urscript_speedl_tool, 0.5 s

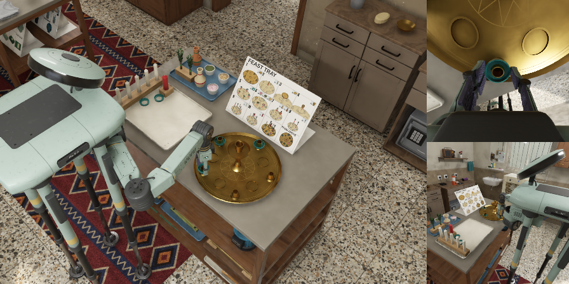R -36 1528 1100, 0 100 0, 31 0 -95, 50. Base. Camera 2377, 0 78 63, 100 -1 0

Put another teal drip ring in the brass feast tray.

speedl(in_tool([0.000, 0.000, 0.025, 0.00, 0.00, 0.00]), a=5)
rq_move(168)
set_base([0.000, 0.000, 0.000])
